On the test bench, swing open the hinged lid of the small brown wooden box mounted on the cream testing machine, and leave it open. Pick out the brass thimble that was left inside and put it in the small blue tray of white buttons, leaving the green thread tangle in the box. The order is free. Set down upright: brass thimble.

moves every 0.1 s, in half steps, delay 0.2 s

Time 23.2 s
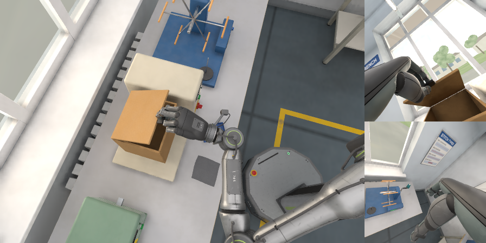C569 R606569444500600500454500589114t518487647i525624648m505625649r485625645l467623622e670580400 L483692326420554526552584484001t520452646i528433648m508433647r488449567l474450560e547693221

L457426512486500463500
L451424515486498461500
L443424517486498459500
L435424519486498457500
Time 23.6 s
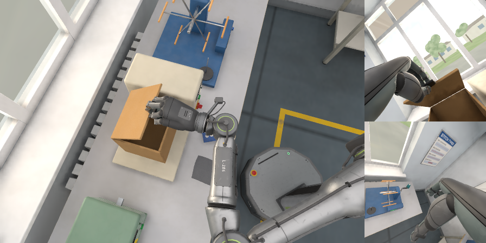C569 R606569444500600500454500589114t518487647i525624648m505625649r485625645l467623622e670580400 L476683328433571521567570478002t520452646i528433648m508433647r488449567l474450560e532660223

L427426520488498455500
L427432520488498457500
L429440518490500458500t502474488i497514495m499513494
L433448518490500462500
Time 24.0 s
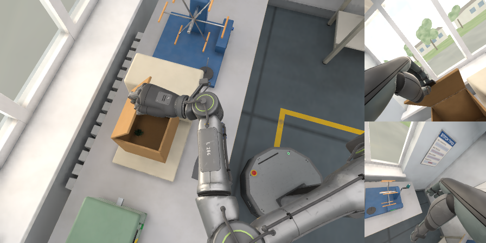C569 R606569445500600500454500589114t518487647i525624648m505625649r485625645l467623622e670580400 L466674332451586514582550474002t520453646i528433648m508433647r488449567l474450560e528635230

L435456517490502464500
R510498493 L435462517490502466500
L433468520490502466500
L433474520490500466500
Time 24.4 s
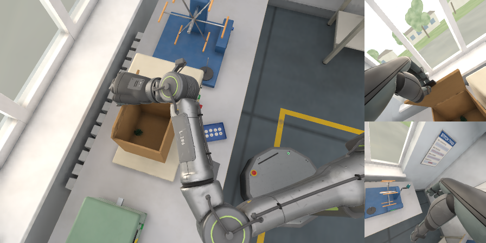C569 R606569445500600500454500589114t518487647i525624648m505625649r485625645l467623622e670580400 L456668335471595508591530472001t520453646i527434648m508434648r488449567l474450560e524641239

L433478520490500466500t501472487
L437482519490500468500
L441484517490500470500
R508498494 L445486515491500474500
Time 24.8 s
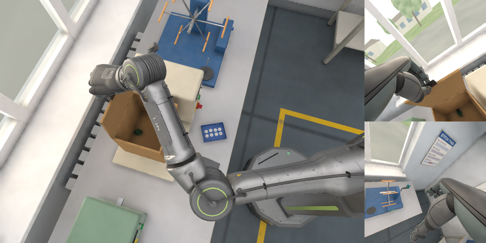C569 R606569445500600500454500589114t518487647i525624648m505625649r485625645l467623622e670580400 L446665338490599504595510470001t521453646i527434648m508434648r488449567l474450560e519650258

L449488515491500476500
L455490512491500478500
L461492512491500482500
L474494509493500488500
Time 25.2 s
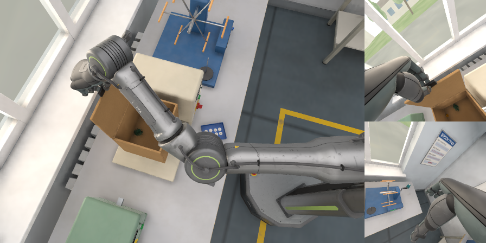C569 R606569445500600500454500589114t518487647i525624648m505625649r485625645l467623622e670580400 L437665340506600499595494470001t521453646i527434648m508434648r488449567l474450560e517649280

hold
hold
L502492498t500472487i498513495
hold
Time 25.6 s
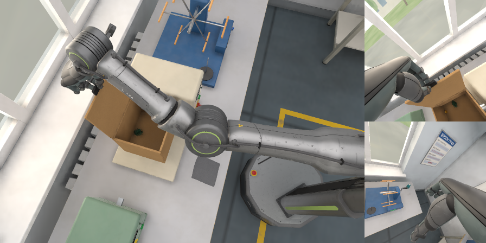C569 R606569445500600500454500589114t518487647i525624648m505625649r485625645l467623622e670580400 L432665342514599496594485470001t521453646i527434648m508434648r488449567l474450560e518641295

hold
L504494498t500475489i498512495m499511495
Lt500488496i499505498m499505498
Lt500500499i499500500m499500500
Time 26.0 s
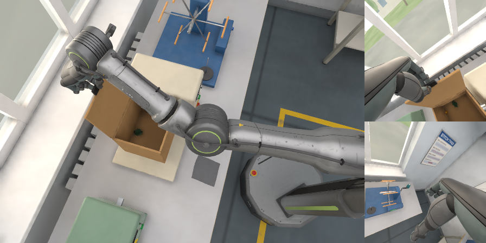C569 R606569445500600500454500589114t518487647i525624648m505625649r485625645l467623622e670580400 L432665342514599496594485470001t521453646i528434649m508434648r488449567l474450560e518641295

L506494498500498500500t500500499i500499500m500499500
L506496500t500500499i500499500
Lt500499500i500499500m501499499
Lt500501500i500498500m500498499
L506500500t500506501i500494500m500494500r500501502l500501502
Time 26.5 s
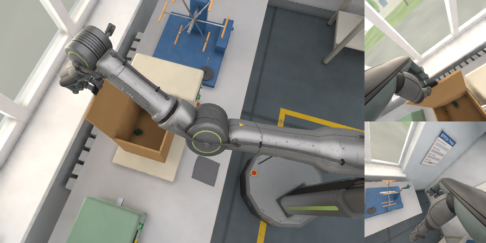C569 R606569444500600500454500589114t518487647i525624648m505625649r485625645l467623622e670580400 L432664341514599496594486470005t521455646i528432649m508432649r488449567l474450560e518640296

Lt498510501i500493500m500493501r500503504
Li500494500r500502507l501502506
Lt498503501i500498500m499498501r500501505l501501503
L508474496t499503501i500496501m499496501l501502506
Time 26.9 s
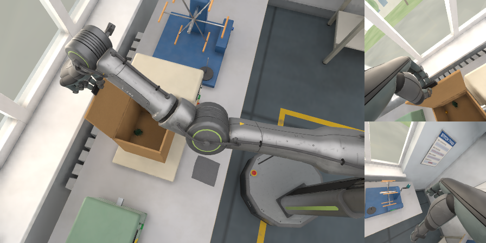C569 R606569445500600500454500589114t518487647i525624648m505625649r485625645l467623622e670580400 L432665342514599496594485471017t520461647i528427649m508426648r488451569l474451562e518640296

L510446495t499503500i500496500r500500502l501501505
L524436491t500503500m500497500r500500502
L543448486r500500502l500500502
L563470481r500500502
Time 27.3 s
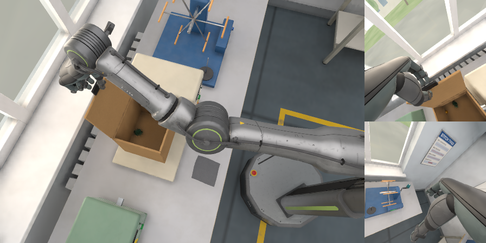C569 R606569444500600500454500589114t518487647i525624648m505625649r485625645l467623622e670580400 L432662342514599496594485471027t518467648i528422649m507422649r488452574l475454569e518638297

L571486476r500500503
L577506470500504498500
L580530464500506498500
L584554460500510496500
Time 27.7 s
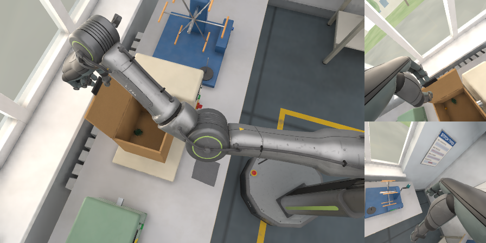C569 R606569445500600500454500589114t518487647i525624648m505625649r485625645l467623622e670580400 L439656340513599496595486471030t518468648i528420649m507421649r488452578l474454571e517641290

L576580456500514496500
L564600453500518494500
L552614451500518494500
L546618452500518494500
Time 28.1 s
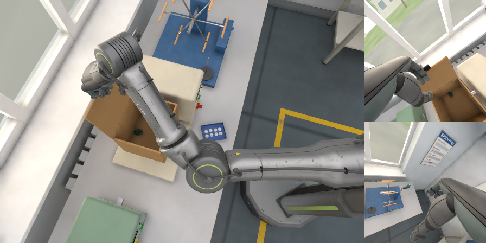C569 R606569444500600500454500589114t518487647i525624648m505625649r485625645l467623622e670580400 L450663335512599495593487467030t518468648i528420649m507421649r488452579l474454571e517648272

L540608456500516496500
L534592462500516496500
L528572468500512496500
L525556475500510498500
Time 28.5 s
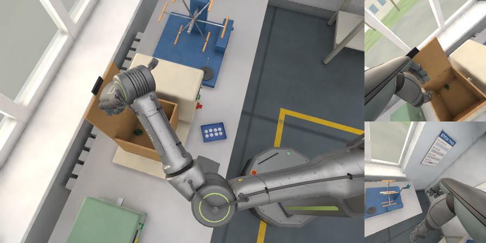C569 R606569444500600500454500589114t518487647i525624648m505625649r485625645l467623622e670580400 L457680328514599493589484458030t518468648i528420649m507421649r488452579l474454571e520651253

L519534483
L513518489
hold
hold
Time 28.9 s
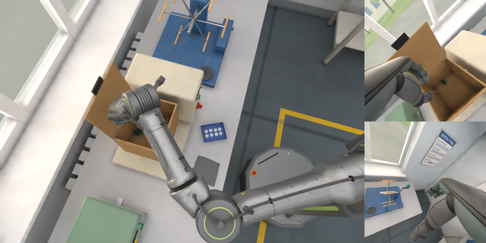C569 R606569444500600500454500589114t518487647i525624648m505625649r485625645l467623622e670580400 L461691324514599491587483453030t518468648i528420649m507421649r488452579l474454571e522651245

hold
hold
L500504498496512498500
L498512498492524498500
L498520500488536499500
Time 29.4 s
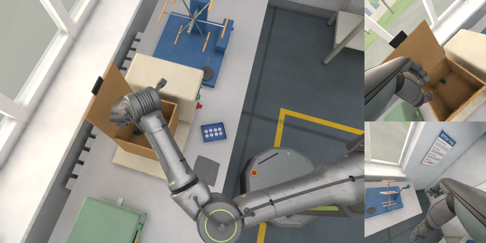C569 R606569444500600500454500589114t518487647i525624648m505625649r485625645l467623622e670580400 L461692323515599491586483452030t518468648i528420649m507421649r488452579l474454571e522651244

L498526502486542499500
L496528502484546499500
L496528502482548499500
L496528500482550499500
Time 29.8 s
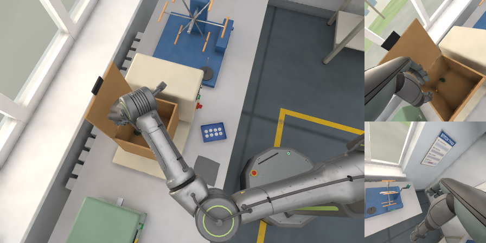C569 R606569444500600500454500589114t518487647i525624648m505625649r485625645l467623622e670580400 L460695323514598483576479439030t518468648i528420649m507421649r488452579l474454571e522656249

L498528500482550499500
L498530500482550499500
L498530500482548499500
L498530500482548499500
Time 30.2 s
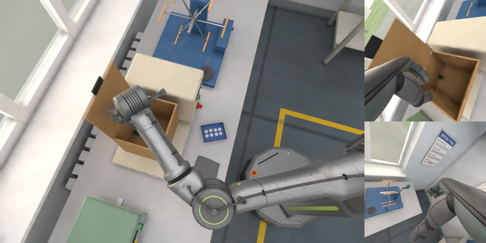C569 R606569444500600500454500589114t518487647i525624648m505625649r485625645l467623622e670580400 L459700323509595472560472425030t518468648i528420649m507421649r488452579l474454571e521660254

L498530500482548499500
L498530500482548499500
L498530500482548499500
L498530498482550497500
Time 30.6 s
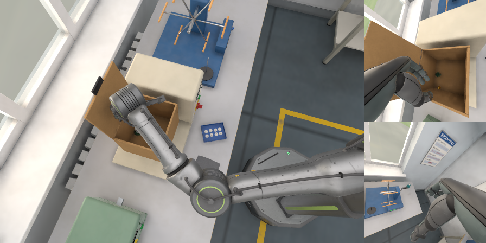C569 R606569444500600500454500589114t518487647i525624648m505625649r485625645l467623622e670580400 L457705322500592460536463414030t518468648i528420649m507421649r488452579l474454571e521666263

L498530498482550497500
L500528498482550499500
L500530498482548499500
L500530498482548499500
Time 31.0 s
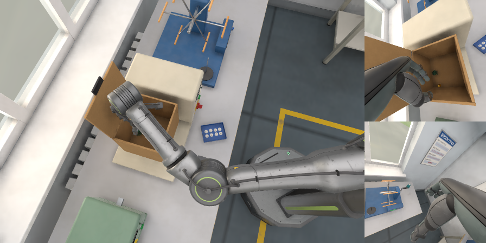C569 R606569444500600500454500589114t518487647i525624648m505625649r485625645l467623622e670580400 L456710322491588454515455412030t518468648i528420649m507421649r488452579l474454571e521668268

L500532498482548499500
L500532498482548499500
L500532498482550499500
L500532496482550499500
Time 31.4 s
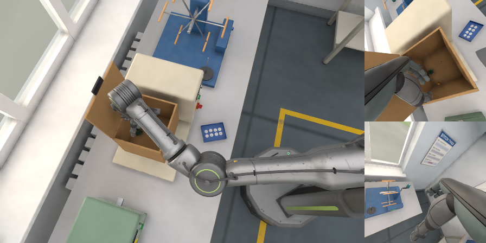C569 R606569444500600500454500589114t518487647i525624648m505625649r485625645l467623622e670580400 L455715322479584449491447416030t518468648i528420649m507421649r488452579l474454571e521672274

L500532496482548499500
L500530496482548497500
L500530496482548497500
L500530496482548497500
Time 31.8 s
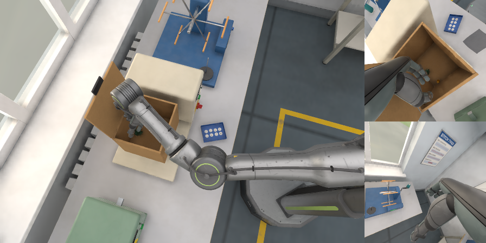C569 R606569444500600500454500589114t518487647i525624648m505625649r485625645l467623622e670580400 L453720322466579449470439427030t518468648i528420649m507421649r488452579l474454571e522675278

L500530496482550499500
L498530494482548499500
L498530496482548499500
L496528494482548499500
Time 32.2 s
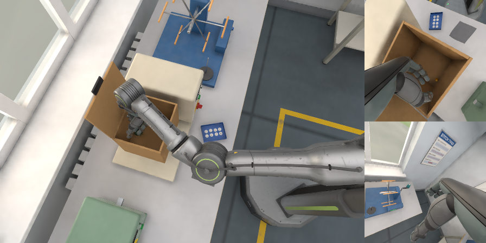C569 R606569444500600500454500589114t518487647i525624648m505625649r485625645l467623622e670580400 L452725321454575452451434443030t518468648i528420649m507421649r488452579l474454571e524678282

L498530494482550499500
L498532492482550499500
L497536490482548499500
L496542492482548499500
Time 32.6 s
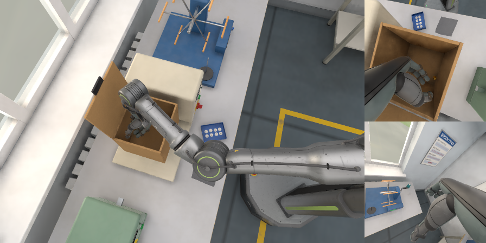C569 R606569444500600500454500589114t518487647i525624648m505625649r485625645l467623622e670580400 L450730321443571458439430465030t518468648i528420649m507421649r488452579l474454571e525682285

L494550494482546497500
L492560496486540499500
L490566499490530499500
L492564502494518500500
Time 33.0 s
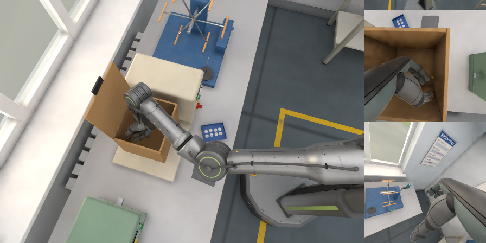C569 R606569444500600500454500589114t518487647i525624648m505625649r485625645l467623622e670580400 L449737320434568468432428489030t518468648i528420649m507421649r488452579l474454571e527687285

L494554502
L498542504498504500500
L498530500
L500518500
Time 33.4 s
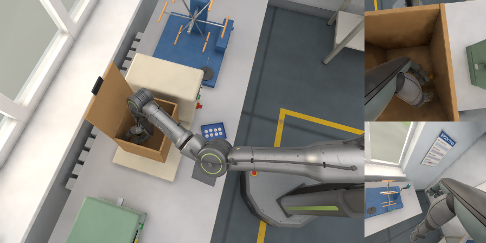C569 R606569444500600500454500589114t518487647i525624648m505625649r485625645l467623622e670580400 L446747321431567473430428501030t518468648i528420649m507421649r488452579l474454571e530690289

hold
hold
hold
hold
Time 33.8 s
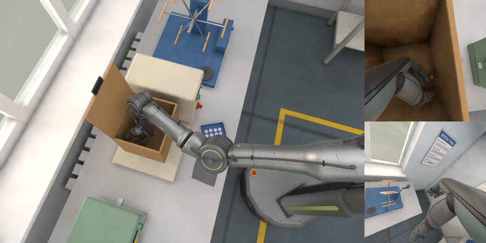C569 R606569444500600500454500589114t518487647i525624648m505625649r485625645l467623622e670580400 L445751321431567473430428502030t518468648i528420649m507421649r488452579l474454571e530691292

hold
hold
L506496498
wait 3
L497498486
L491500476502500500500
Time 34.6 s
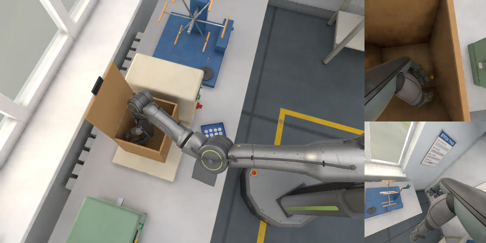C569 R606569444500600500454500589114t518487647i525624648m505625649r485625645l467623622e670580400 L446752321431567474430428502030t518468648i528420649m507421649r488452579l474454571e530691291

L487510473
L489518477
L495520484
L498518492t499503501
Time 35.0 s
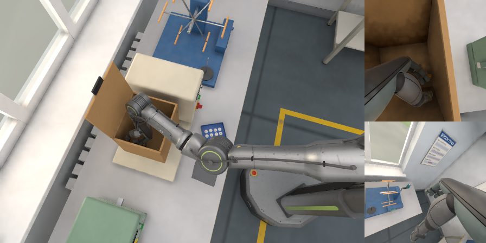C569 R606569444500600500454500589114t518487647i525624648m505625649r485625645l467623622e670580400 L444753318431567474430428502028t519466647i528420649m507421649r488452579l474454571e530690290

L502512498t498504501
L502508500t498505501
L506502504
L510500507t497506501
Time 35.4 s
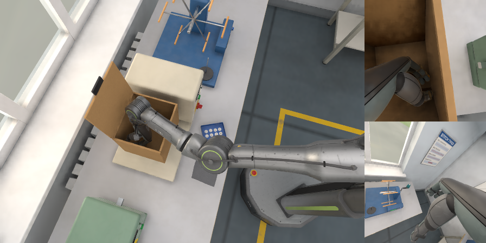C569 R606569444500600500454500589114t518487647i525624648m505625649r485625645l467623622e670580400 L443756317431567474430428501027t520465647i528420649m507421649r488452579l474454571e530691291

L517498513t496506501
L521496519t496506501
L525494521
L527494521t497505501
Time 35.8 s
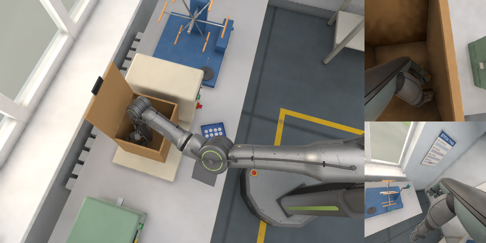C569 R606569444500600500454500589114t518487647i525624648m505625649r485625645l467623622e670580400 L444756318431567474430428501030t519468648i528420649m507421649r488452579l474454571e530691291

L529494520t497503500
L527496521t500499500
L527496523t502496499
L527496523
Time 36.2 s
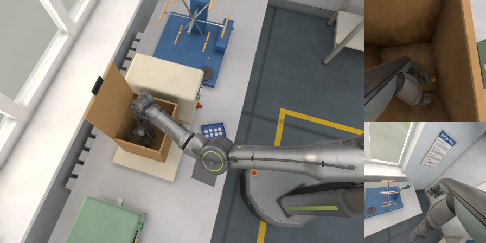C569 R606569445500600500454500589114t518487647i525624648m505625649r485625645l467623622e670580400 L448756322431567474430428502034t515472649i528420649m507421649r488452579l474454571e532693291

L527496523
L527496523
L527494523
L527496523
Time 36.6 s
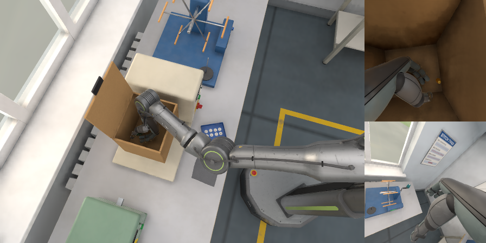C569 R606569444500600500454500589114t518487647i525624648m505625649r485625645l467623622e670580400 L451756326431567474430428502030t517469648i528420649m507421649r488452579l474454571e533695292

L525496521
L521496515
L515492509
L508488502
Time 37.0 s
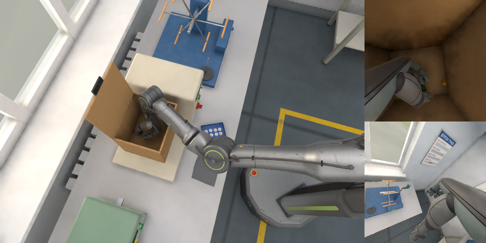C569 R606569444500600500454500589114t518487647i525624648m505625649r485625645l467623622e670580400 L455756329431567474430428502030t517469648i528420649m507421649r488452579l474454571e534697292

L504482498
L504478496
L504480496
L504486498
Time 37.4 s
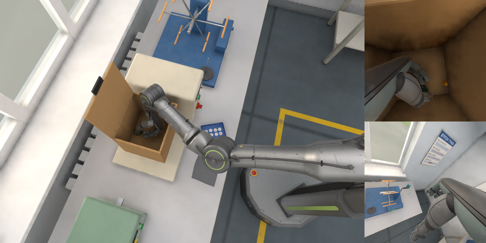C569 R606569444500600500454500589114t518487647i525624648m505625649r485625645l467623622e670580400 L455755330431567474430428502030t517469648i528420649m507421649r488452579l474454571e534698293

hold
hold
hold
L504498498504492500500
L506498498508482498500
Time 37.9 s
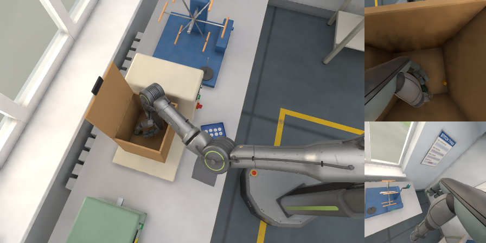C569 R606569444500600500454500589114t518487647i525624648m505625649r485625645l467623622e670580400 L455753330431567474430428501030t517469648i528420649m507421649r488452579l474454571e534697292

L506498498512472493500
L506498500516466491500
L506500500518460491500
L506500498520458491500
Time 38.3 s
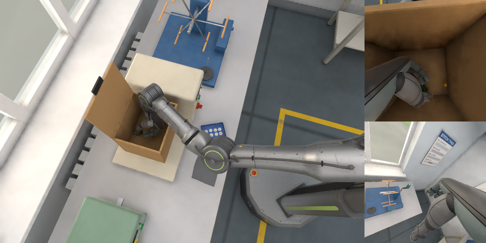C569 R606569444500600500454500589114t518487647i525624648m505625649r485625645l467623622e670580400 L456753330433569471429429494030t517469648i528420649m507421649r488452579l474454571e533696292

L506500496519456489500
L506500496519456489500
L506500496521456489500
L506500494521456489500
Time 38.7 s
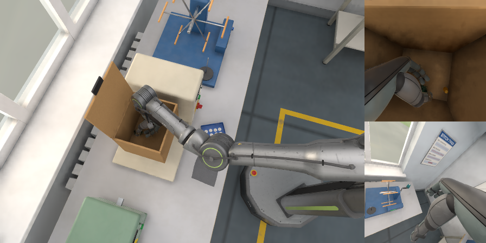C569 R606569444500600500454500589114t518487647i525624648m505625649r485625645l467623622e670580400 L457754329446576464430436470030t517469648i528420649m507421649r488452579l474454571e531691294

L506498494521454489500
L506498494521454489500
L506500494519454489500
L506500494520456491500
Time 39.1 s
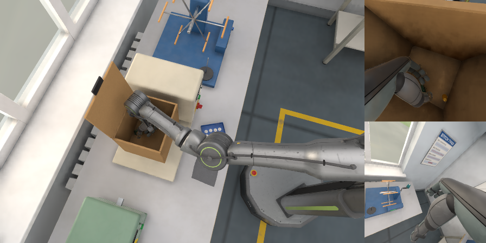C569 R606569444500600500454500589114t518487647i525624648m505625649r485625645l467623622e670580400 L457755329458582462435443449030t517469648i528420649m507421649r488452579l474454571e529688293

L506500494518460491500
L508500494518464491500
L508500494516468491500
L506498494512474493500
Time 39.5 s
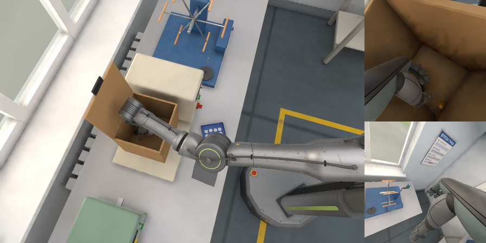C569 R606569444500600500454500589114t518487647i525624648m505625649r485625645l467623622e670580400 L458756328472588462447453430030t517469648i528420649m507421649r488452579l474454571e527686291

L506498496510480495500
L506496496508484498500
hold
L506496496
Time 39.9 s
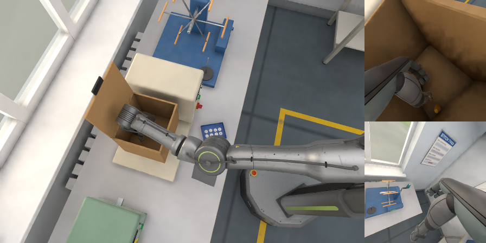C569 R606569444500600500454500589114t518487647i525624648m505625649r485625645l467623622e670580400 L459757328481592464457460419030t517469648i528420649m507421649r488452579l474454571e527685289

hold
L506496498
hold
hold
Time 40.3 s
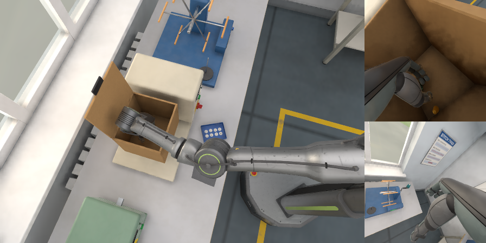C569 R606569444500600500454500589114t518487647i525624648m505625649r485625645l467623622e670580400 L459757328484593466460462416030t517469648i528420649m507421649r488452579l474454571e527685287

hold
hold
L508496498
hold
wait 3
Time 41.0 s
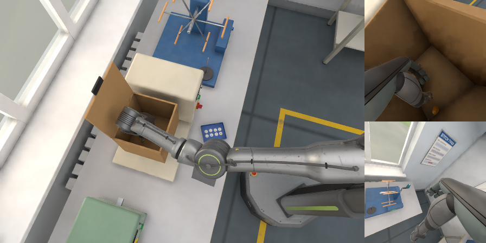C569 R606569444500600500454500589114t518487647i525624648m505625649r485625645l467623622e670580400 L459757328483593466460462416030t517469648i528420649m507421649r488452579l474454571e527685287

L504484496498504500500t500497500i500502500m500504500
L502474494496510502500t500496500i500504500m500505500
L498472492492520504500t500496500m500505500
L493478490488530507500t500496500i500504500
L491486488484536507500t501496499i500501500m500502499r500500499
L489492487482542507500t501487496i499505498m500507497r500500497l501500498
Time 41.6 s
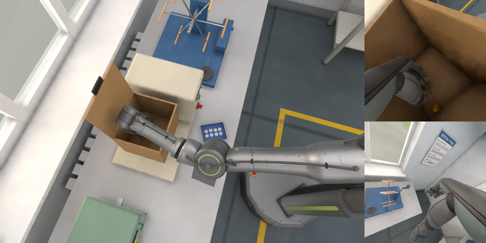C569 R606569444500600500454500589114t518487647i525624648m505625649r485625645l467623622e670580400 L459755327481592465457460419023t518465648i528424649m507425649r488452579l474454571e526684287

L489496487482544509500t500500501i500501500m500499500r499500500l501500500
L489496487482544509500t500497500i500502500m500502500r500500499l500500499
L489496487482544509500t501491497i500505499m500504498r500499497l500499498
L489494485480544509500t500503501i500499501m500498501r500500501l500500501
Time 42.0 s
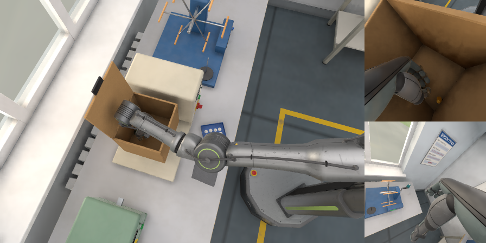C569 R606569444500600500454500589114t518487647i525624648m505625649r485625645l467623622e670580400 L456753325470588463443452433010t518456646i527428648m507430647r488452577l475454570e526683292

L489496483480546509500
L489498483480546509500
L489498483482546509500
L489498485482544509500
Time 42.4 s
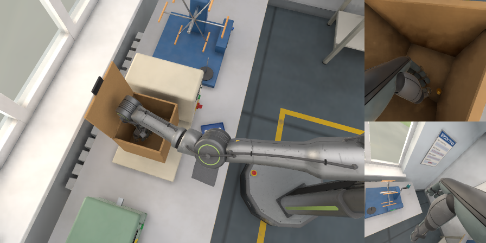C569 R606569444500600500454500589114t518487647i525624648m505625649r485625645l467623622e670580400 L452753323457583463432444453014t518459648i528427649m508428649r488452578l474454570e527683295

L491496484482540509500t500501500
L491496486484536509500
L491496486486530507500
L493496488490526507500
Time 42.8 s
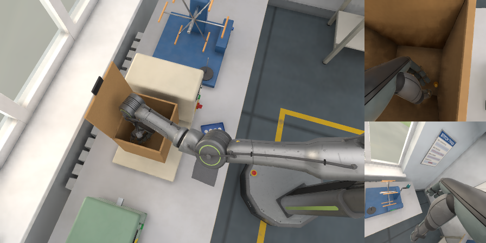C569 R606569444500600500454500589114t518487647i525624648m505625649r485625645l467623622e670580400 L449753321445577467426437477018t518462648i528426649m507427649r488452578l474454571e528686294

L495496490492520504500
L498496492494516504500
L500496496496510502500
hold
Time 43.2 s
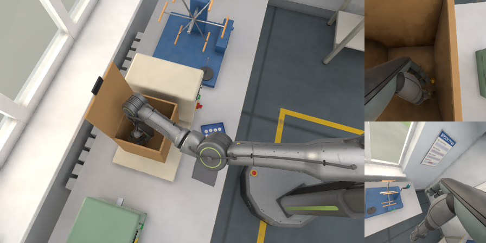C569 R606569444500600500454500589114t518487647i525624648m505625649r485625645l467623622e670580400 L447753320438573472425434492018t518462648i528426649m507427649r488452578l474454571e529688293

hold
L506496498
hold
hold
